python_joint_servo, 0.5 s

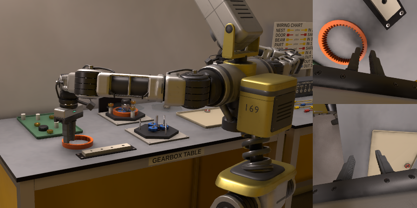R joints 93 83 -76 126 -79 103 -46, 319 -331 1020, 0 0 -100, 100 1 0, 50. L joints 91 41 -103 69 95 -79 45, 548 287 889, 0 0 -100, -29 96 0, 23. Torso joints 397. Base. Camera -666 1165 1409, 65 -72 -25, -73 -68 4
right.servo_j([1.624, 1.442, -1.328, 2.204, -1.385, 1.800, -0.795])
right.gripper.move(0.050)
left.servo_j([1.592, 0.708, -1.799, 1.202, 1.665, -1.377, 0.781])
left.gripper.move(0.023)
torso.move(0.397)
base.move(0.000, 0.000, 0.000)

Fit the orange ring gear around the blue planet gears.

right.servo_j([1.625, 1.440, -1.328, 2.202, -1.386, 1.800, -0.794])
left.servo_j([1.565, 0.697, -1.799, 1.183, 1.657, -1.356, 0.775])
